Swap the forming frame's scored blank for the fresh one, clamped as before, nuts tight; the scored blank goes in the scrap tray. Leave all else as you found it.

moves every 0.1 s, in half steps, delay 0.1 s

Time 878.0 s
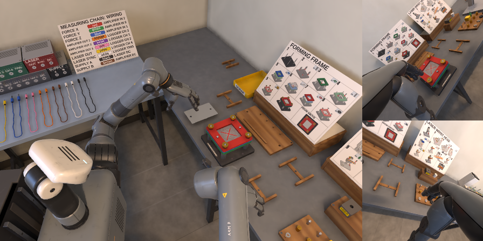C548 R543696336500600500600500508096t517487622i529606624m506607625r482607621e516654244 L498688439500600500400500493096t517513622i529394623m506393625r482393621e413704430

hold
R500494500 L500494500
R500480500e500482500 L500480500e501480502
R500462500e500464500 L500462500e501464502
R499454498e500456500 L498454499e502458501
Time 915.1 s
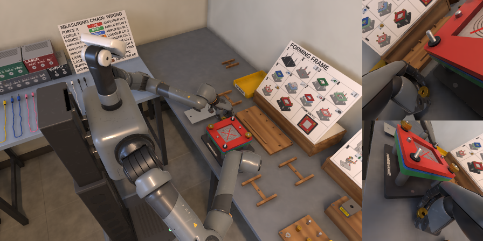C548 R564749404500600500526500596022t517528623i525565624m506568624r486562621e514695304 L551749478500600500402500480023t517472623i525432624m506433624r486438621e443706507

Rt500491500i501509500m500509500r499511500 Lt500508500i501493500m500493500r499490500
Rt500489501i501511501m500509501r499511500 Lr499489500
Rt500489501i501510501m500508501 Li500497500
Rt500495501i501507501
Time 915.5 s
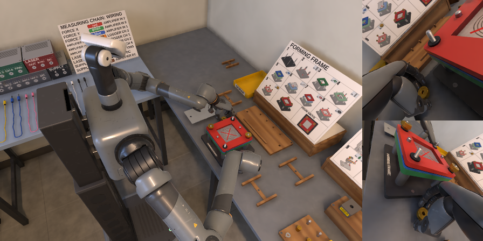C548 R564749404500600500527500596037t517521623i526572624m506576624r485572621e514695304 L551749478500600500402500480036t516478623i526426624m506427624r485428621e443706507

R500492500500504500500t500501500 L500488500500504500500t500502500
R500474500500508500500 L500464500500514500500
R500450500500514500500i500498500m500498500 L501436502500524500500
R498430501500518500500i500496500m500495500 L500414500500532500500
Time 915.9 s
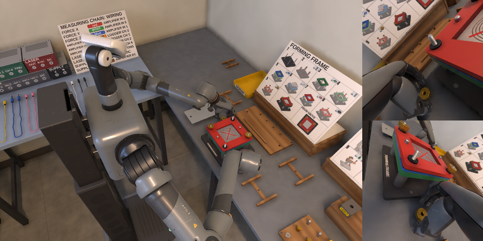C548 R564746404500600500529500596046t517517624i526579625m506580625r485575621e513695303 L551746478500600500401500484039t516481623i526425624m506425624r485425621e443704509

R498416501500522500500 L499402498500538500500t500500501
R500412500500524500500 L499398498500540500500
R501416504500524500500 L493408489500542500500t500501500i500499500m500499500
R504420514500526500500 L482428472500546500500
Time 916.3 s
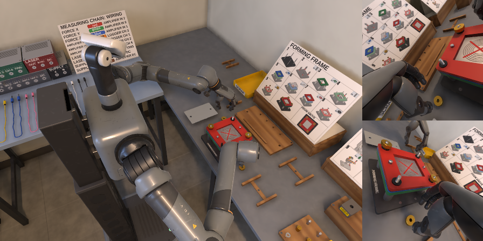C548 R564729404500600500544500590041t517518624i526575625m506575625r485575621e515690301 L551726478500600500401500512040t516482624i526425624m506425624r485425621e445694515

R508436531500532500500t500499500i500501500m500502500r500502500 L471452452501552502500t501502500i500498500m500498500r500498500
R515458550500540500500 L460478434499554502500
R520478567498544501500t500497500i500503500m500503500r500503500 L453494424499556502500t500502500i500497500m500497500r500497500
R521492579499546498500 L449502416499558502500
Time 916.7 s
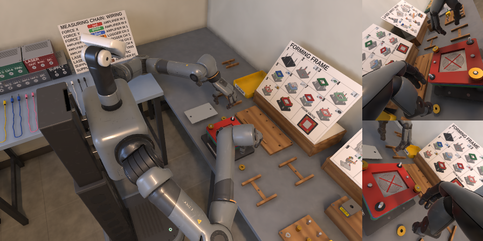C548 R566715410500600501565500576042t517518624i526576625m506577625r485577621e521690308 L545714468501600501412500548043t517483623i526424624m506423624r485423621e445688518

R521500579499542498500t500497500i500503500m500502500r500502500 L449502416498556501500t500502500i500498500m500498500r500498500
R519502570500536500500 L453502424498550501500t500502500
R515502556500530500500t500498500m500501500r500502500 L460502436501542502500i500498500m500499500r500498500
R510502539499522498500r500501500 L472502451501530502500r500499500
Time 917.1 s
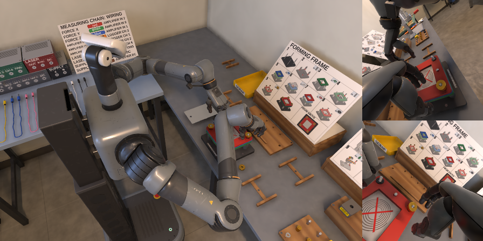C548 R570714427499600500585501552048t517515624i526579625m506579625r485579621e531695328 L534714451501600500439500579048t517485623i526421624m506421624r485421621e447688517

R506502523501512498500 L484502471498518501500
L493500488498508501500
R501500502500500500500
hold
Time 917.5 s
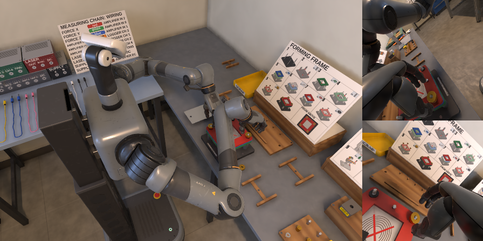C548 R572715432500600500591500542049t517514624i527579625m506580625r484580621e533696336 L530715444500600500452500588049t517486623i527420624m506420624r484420621e449689516

hold
R500522500t500505500i500495500m500495500r500495500 L500524500t500495500i500505500m500505500r500505500
R500542500t500506499i500497499m500498499r501494500 L498544501
R500546500t500502500i500498500m500498500r500498500e491510490 L498546501i500505500r500505500
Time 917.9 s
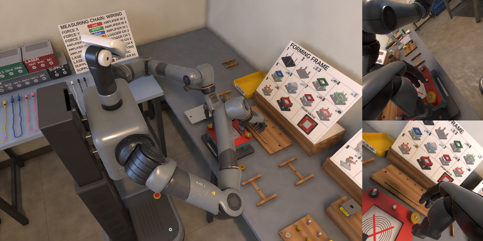C548 R572716432500600500590500543047t517514624i526578625m506578625r485579621e533696336 L530717444500600500452500588047t517485623i526421624m506421624r485421621e449690516

R500536500t500505500i500495500m500495500r500496500 L498538501500502500500t500497500i500501500m500501500r500505500
R499520498500506500500t500509500i499489500m500489500r501491500 L500520500502506499500t501488498i500506499m500502499r500505500
R500506500500508500500t500511500i499488500m500488500r501488500 L500506500500508500500t500497500i500504500m500504500r500504500
R500500500500502500500t500502500i500498500m500499500r501494500 L500500500500500500500t500495501i499508501m500510501r501506500
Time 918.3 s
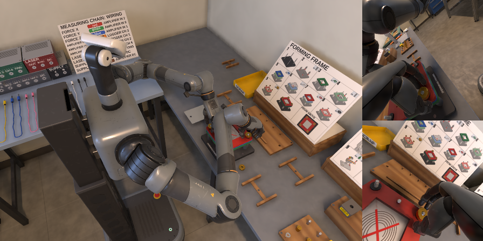C548 R572724432500600500591500541033t517522624i526571625m506571625r485572621e531698335 L529724444500600500454500589036t517478623i526426624m506425624r485428621e447692515

R498500501500486500500t501511498i500494499m500497499r500496500 L500500500500486500500t500500501i499508501m500510501r500506500
R498500499500448500500t502518495i499491497m500495498r500497500 L500500500500448500500t500497500i500505500m500505500r501506500
R497500497500412500500t501511497i500494498m500496499r500496500 L499500498502412499500t500496500i500504500
R499498496502394499500t500512497i500495499m500495499 L499500496502396499500i500501500
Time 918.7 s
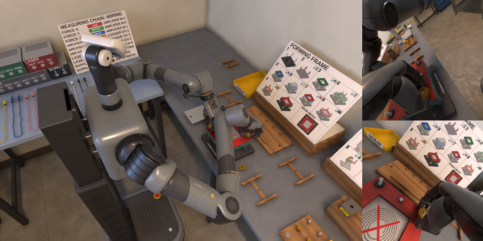C548 R572724432500600499584501555019t517529623i525563624m506567624r486564621e531697332 L530724444500600500440500580023t517474624i525434625m506434625r486435621e445693515

R501500496502392501500t499513496i499492498m500494498 L501500498499392498500t500499499i500502499m500502499r500501500
R505498497501392502500t499514495i499491497m500492497 L504500499499392498500t501489497i499507498m500506498r500504500
R505498497502398501500t499517494i499490497 L504500499501398498500t502481494i499512496m500508497
R504498499504436501500t499520493i499490496m500491497 L502498499501436498500t503476492i499514496m500510497
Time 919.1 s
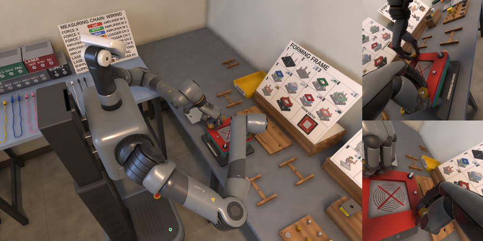C548 R571724432500600499519501598017t519531623i525562624m506567624r486561621e534688326 L530724443499600499401499513021t516472623i525436625m506434625r486438621e445703509

R504496501502476499500t499521492i499490496 L502498499501476498500
Lt505479493i499511496r500501500
Lt505484495i499508497m500507497
R505498503500508500500t499516495i499493498m500493498 Lt504488497i499506498m500506498
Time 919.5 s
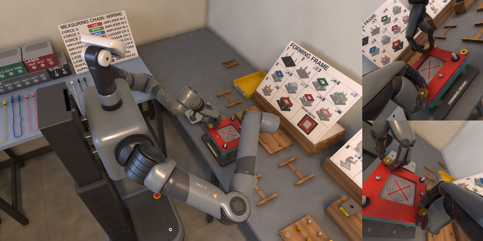C548 R571724431500600500490500600016t519531622i525562623m506567624r486561621e535686329 L530724443501600500401501484018t515471623i525438624m506434625r486441621e449707504

R505498503500544500500t500505498i500498499m500498499 L500500500501498502500t501496499i500502499m500502499
R506498507500576500500t500499500i500501500m500501500 L504500501501496502500t499500500i500499500m500499500r500499500
R512496522500558500500i500501500m500501500r500502500 L520498507500498500500t499501500i500499500m500498500r500497500
R519494534501526498500t500499500i500502500m500502500r500503500 L536496511500502500500t500501500i500498500m500498500r500496500
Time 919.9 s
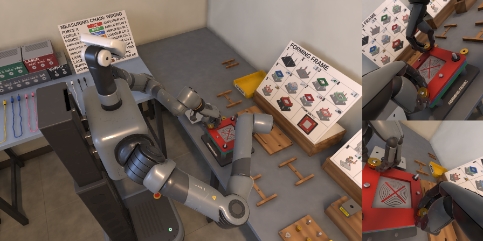C548 R571724432500600500520500598019t519529623i525563623m506567624r486561621e534687326 L530724443500600500401500483021t515473623i525437624m506434625r486441621e450707504

R527496530t500502499i500502500m500503500r500503500 L536498503t500499499i500497500m500497500r500496500
R532498518t499505498i501506500m500506500r499507500 L528500490t501495499i501493500m500495500r499493500
R531500515500500500500t497505499i501512501m500510500r499511500 L526500489t503495499i501488501m500490500r499489500
R528500519t495508499i501511501m500507500r499511500 L529500492t505493499i501490500r499489500
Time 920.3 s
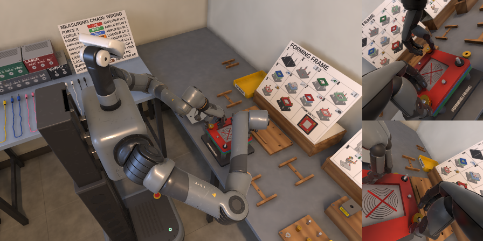C548 R575724436500600500531500595041t521510624i525566623m506571624r486565621e535688330 L535724443499600501401500484042t512490624i525433624m506430625r486436621e454706503

R516500529t496512499i501508501r499509500 L532500504t504491499i501494500r499490500
R503498534t499513499 L529500517t502489499
R488498534t502512499 L517500526t500491499i500499500
R478498527t504509500 L508500531t498494499
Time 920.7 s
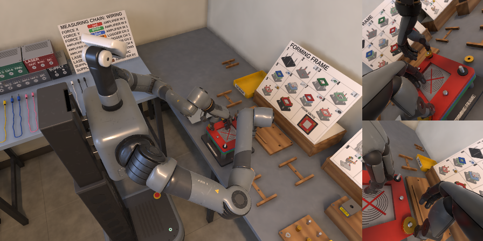C548 R579724440500600500531500595047t512514623i526577625m506578625r485578621e537688335 L541724442500600500401500484046t520485623i526423625m506422625r485423621e457706501

R471498514t506504500 L496500530t496498500
R469500500t505499501 L485500523t497501501
R476500486t503496501 L477500514t496504501
R482500478t502494501 L472502505500502500500t497507501
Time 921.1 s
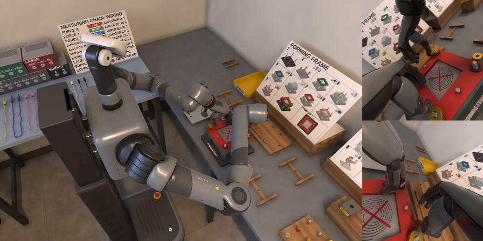C548 R574723444500600500530500595038t517524622i526578625m506578625r485578621e537689336 L541723448500600500401500483038t518477622i526422625m506422625r485422621e454705504

R491500473t500492501 L474502497t498510501
R501500473t499490501 L477502485t500512501
R514502474t496488501 L485502475t501512501
R522502475t495488501 L493502467t504510501
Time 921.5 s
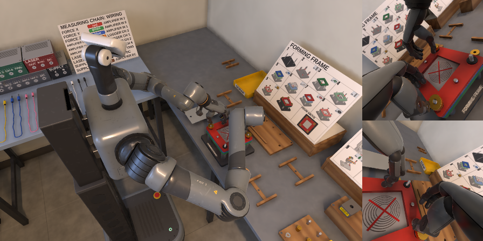C548 R571723440500600500530500595039t522523623i526578625m506578625r485578621e535689332 L536723449500600500401500484042t513480623i526422625m506422625r485422621e450706505

R532502481t492490500 L503500464t506506501
R537500490t491494500 L515500469t507501501
R533500506t492501499 L521500480t505497500
R522500519t496504500 L521500494t503495500e519492495
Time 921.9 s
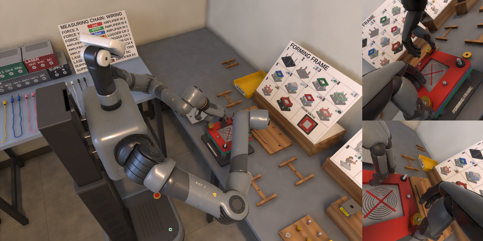C548 R576723436500600500531500595053t517508624i526578625m506578625r485578621e535688330 L536723442500600500401500485055t517493624i526422625m506422625r485422621e454707502

R507498527t501505500 L520500507t501494500
R498496530t503505500 L523500515t500493500
R487500530t505507500 L518500522t497492500
R478500527t507508500 L510500530t496492499
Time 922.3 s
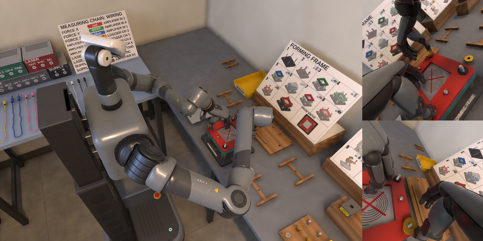C548 R579723440500600500531500595051t511510623i526578625m506578625r485578621e536688335 L541724442500600500401500485052t522491624i526422625m506422625r485422621e457705501

R468500519t509508500 L495500535t494494499
R461500508t511506501 L482500532t493498499
R462500491t511499501 L472500520t493502500
R475500476t506495501 L469500506500500500500t495506501
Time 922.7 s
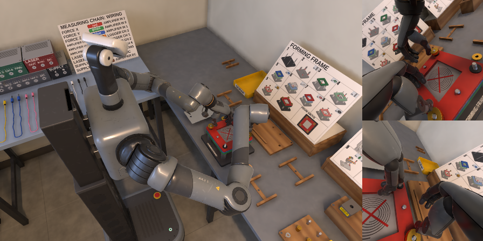C548 R574723444500600500530500596038t516523623i526578625m506578625r485578621e537688337 L542724448500600500401500484039t519478623i526422625m506422625r485422621e454705504

R492500471t499496500 L475500492t498507501
R505502472t496496500 L481502484t500508501
R513500478t495496500 L487500476t503507501
R521500480t493495500 L494500471500502500500t505506501
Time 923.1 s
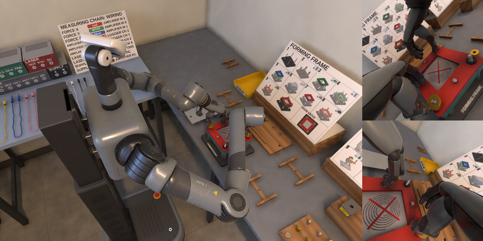C548 R571723439500600500530500595042t522520623i526578625m506578625r485578621e535689331 L536723449500600500401500484044t511482623i526422625m506422625r485422621e450705505

R533500483t491495500 L505500465t506504500
R537500490t490499500 L515500469t507500500
R535500505t490504500 L521500480t507496500
R522502519t495506500 L523502494t505493500
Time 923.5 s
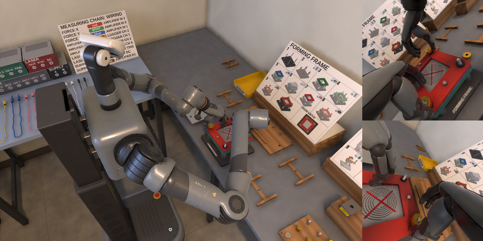C548 R576723436500600500531500595052t517509624i526578625m506578625r485578621e535688330 L536723443500600500401500485055t515493623i526422625m506422625r485422621e454706502

R508500529t499505499 L523500508500498500500t502492500
R498498532t503503500 L523498515t500491500
R489498528t505503500 L518498522t497493500
R480498524t507503500 L510500528t496495500
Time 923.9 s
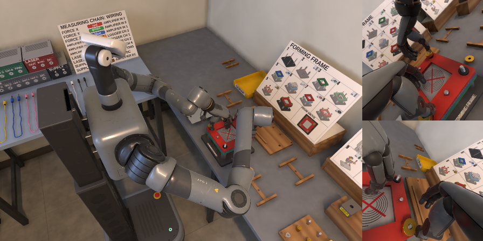C548 R579723440500600500531500595048t510514623i526578625m506578625r485578621e536688335 L541723442500600500401500484048t522487624i526422625m506422625r485422621e457706501

R469500517t508502500 L494500533t494496499
R462500504t509500501 L481500528t494500500e475494521
R465502487t509496501 L474500517t495503500
R478502473t506494501 L472500505t496507500
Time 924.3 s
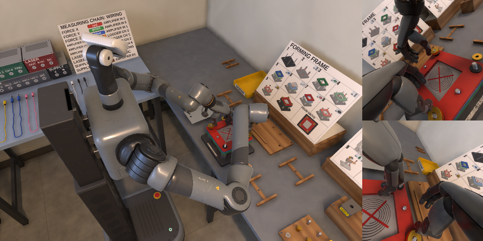C548 R574723444500600500530500595040t516522623i526578625m506578625r485578621e537689337 L541723448500600500401500484039t518477623i526422625m506422625r485422621e454705504

R492502471t502494501 L473500493t498509501
R503500474t499494501e495492474 L479502483t500511501
R512500476t497495500e499490480 L486502477t502510501
R520500480t495496500e499494488 L492502471t504508500
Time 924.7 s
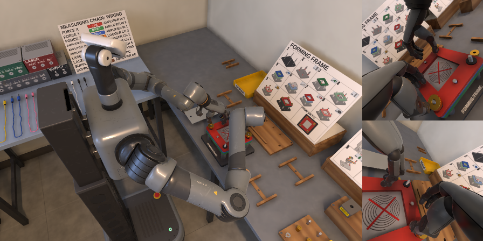C548 R571723439500600500530500595044t523517624i526578625m506578625r485578621e535689331 L536723449500600500401500484043t512482623i526422625m506422625r485422621e451705505

R527500486t494497500e501494498 L504500468t505504500
R533500493t493499500 L513500470t507500500
R532500504t492504499 L520500480t506496501
R523500517t493507499 L523500492t505493501
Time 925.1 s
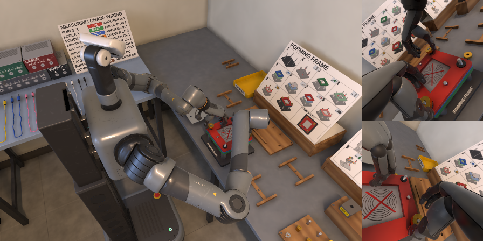C548 R575723436500600500531500595053t521508624i526578625m506578625r485578621e535687330 L536723443500600500401500484055t515494623i526422625m506422625r485422621e454706503

R510500528t496508499 L524500506t502492500
R498498532t499507500 L523500515t500492500
R487500530t502507500 L516500523t498493500
R478500527t504507500 L508500531t496494500
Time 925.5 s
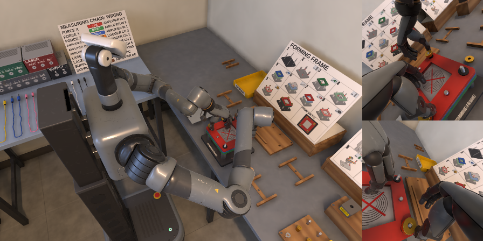C548 R579723440500600500531500595049t511512623i526578625m506578625r485578621e537687335 L541723442500600500401500484050t522488624i526422625m506422625r485422621e458706501

R469500517t507505500 L496500532t494496499
R464500505t509502501 L483500527t493500499
R468502490t509497501 L472500520t494503500
R477502475t506494501 L471502506t495507500
